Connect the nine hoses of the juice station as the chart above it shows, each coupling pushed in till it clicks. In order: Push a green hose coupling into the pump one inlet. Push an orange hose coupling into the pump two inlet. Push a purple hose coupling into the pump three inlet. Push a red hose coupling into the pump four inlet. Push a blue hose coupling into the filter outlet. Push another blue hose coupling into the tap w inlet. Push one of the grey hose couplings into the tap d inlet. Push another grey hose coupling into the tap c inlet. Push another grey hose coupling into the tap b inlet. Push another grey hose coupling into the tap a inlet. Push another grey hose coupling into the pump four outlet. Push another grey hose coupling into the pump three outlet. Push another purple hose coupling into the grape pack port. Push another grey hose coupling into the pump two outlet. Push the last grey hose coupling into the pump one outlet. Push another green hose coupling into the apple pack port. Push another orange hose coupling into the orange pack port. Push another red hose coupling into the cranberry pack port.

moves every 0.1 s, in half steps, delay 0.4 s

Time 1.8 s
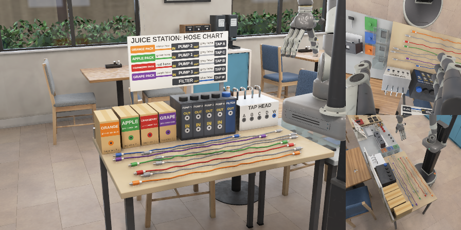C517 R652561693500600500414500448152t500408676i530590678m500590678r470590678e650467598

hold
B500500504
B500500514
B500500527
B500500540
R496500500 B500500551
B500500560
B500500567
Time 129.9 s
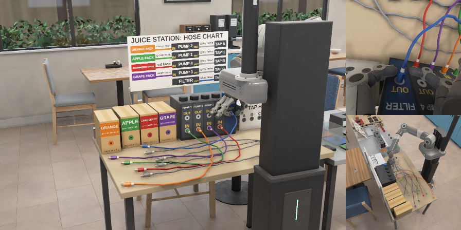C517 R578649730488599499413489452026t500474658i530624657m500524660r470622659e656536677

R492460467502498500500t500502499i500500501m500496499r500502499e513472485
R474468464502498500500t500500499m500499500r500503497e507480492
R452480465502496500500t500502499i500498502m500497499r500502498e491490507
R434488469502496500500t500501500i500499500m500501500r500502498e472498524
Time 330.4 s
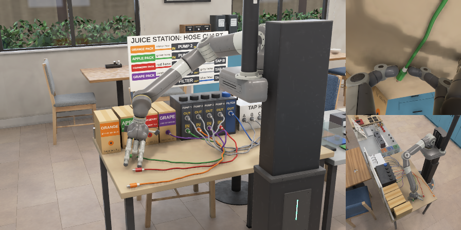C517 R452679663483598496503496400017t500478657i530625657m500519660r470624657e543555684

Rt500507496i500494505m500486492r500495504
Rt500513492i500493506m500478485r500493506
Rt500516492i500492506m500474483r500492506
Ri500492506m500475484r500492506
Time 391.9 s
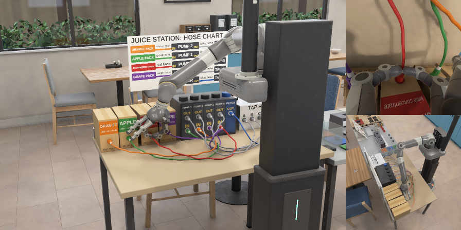C517 R471666696468594506415474454001t500484659i530616664m500509661r470616664e575547697

Rt500493500
Rt500496500
R502500500t500500501
Rt500502500
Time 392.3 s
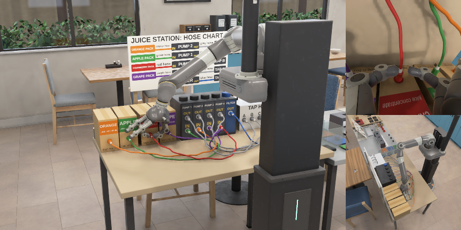C517 R470666695468594507415474453024t500475658i530625657m500523660r470624658e575546697

hold
R500500500
hold
hold
R502496500
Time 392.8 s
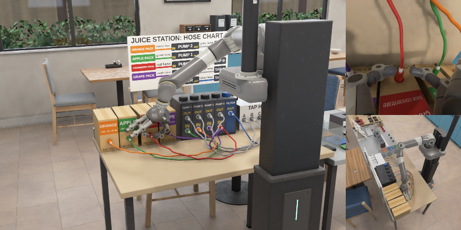C517 R470666696468594507415474453027t500473658i530624657m500524660r470624657e575546697

R504490498
R509482493
R513476487
R517466479
R524458470t500495500m500505500
R527452458500498498500t500488503m500513504e524462504
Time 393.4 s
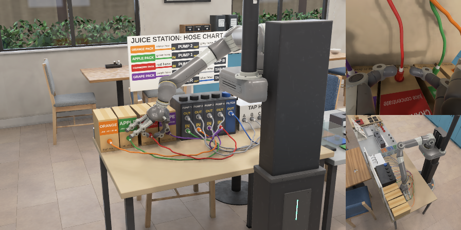C517 R471665696468594507416474453026t500474657i530624657m500524660r470624657e575545697

R530448450498496494500t500485508m500516509
R528444440499496492500t500488509
R525440434499496490500
R523438429497494486500e487442491
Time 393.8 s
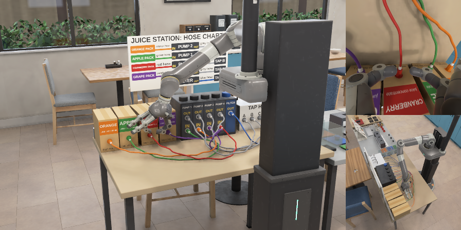C517 R475656690467594507416474453031t500472658i530624657m500526660r470624657e581537698

R521436429497492484500t500498501e483446489
R519440429497492484500t500499500
R515444427497492484500t500500499
R517448427497492482500
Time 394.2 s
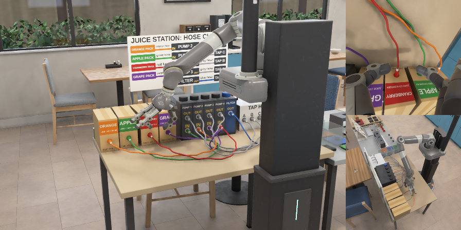C517 R482643676473596505416479450059t500458667i530624657m500540669r470624657e580524697

R519452429497494482500e465462482
R519458433497494484500
R516466437497494484500
R514474445497496486500
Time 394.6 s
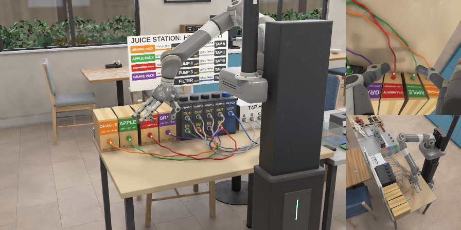C517 R486630660484599503417488446060t500457668i530624657m500541669r470624657e574512693

R511482457497496490500
R508486472498496494500
R505492484498498496500e492500497
R503496490e496506500
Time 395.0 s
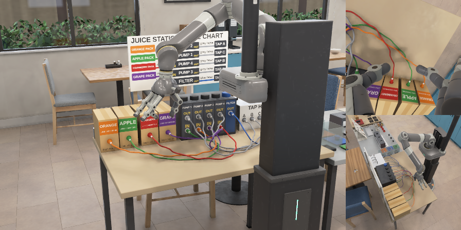C517 R490622646495600501418497442060t500457667i530624657m500541669r470624657e568506690

hold
R500500500
hold
hold
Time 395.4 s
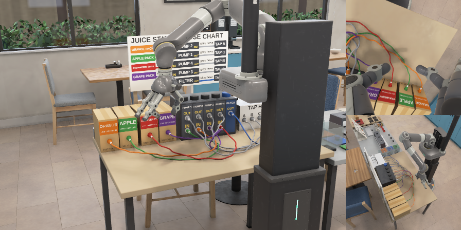C517 R492619641499600500419499441060t500457667i530624657m500541669r470624657e566505689

hold
hold
hold
hold
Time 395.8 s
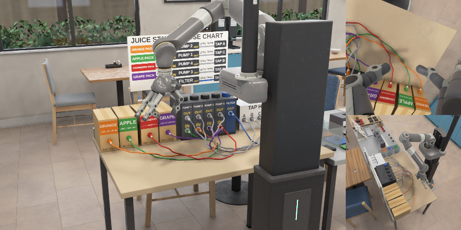C517 R492619640499600500419499441060t500457667i530624657m500541669r470624657e566505689

hold
hold
hold
hold
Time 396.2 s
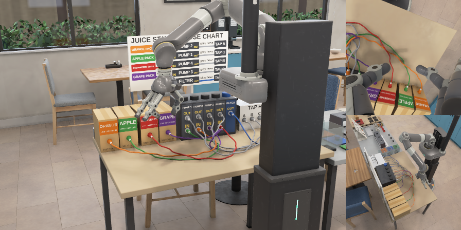C517 R492619640499600500419499441060t500457667i530624657m500541669r470624657e566505689

done
